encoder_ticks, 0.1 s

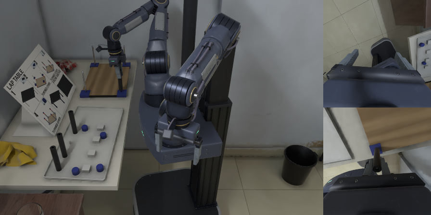R joints -71 -37 -69 134 -52 79 51, 236 -313 125, -9 4 -100, -36 -93 0, 21. L joints 34 -29 -17 113 -21 80 2, 123 448 268, 0 0 -100, 78 -62 0, 110. Torso joints 504. Base. Camera 303 1082 918, -16 -79 -59, -98 20 0
1235,1631,1266,3571,1461,2949,2625,21,2440,1713,1855,3329,1810,2960,2068,110,504,0,0,2048

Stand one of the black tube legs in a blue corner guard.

1221,1634,1228,3581,1441,2923,2628,0,2440,1713,1855,3330,1810,2960,2068,110,504,0,0,2048
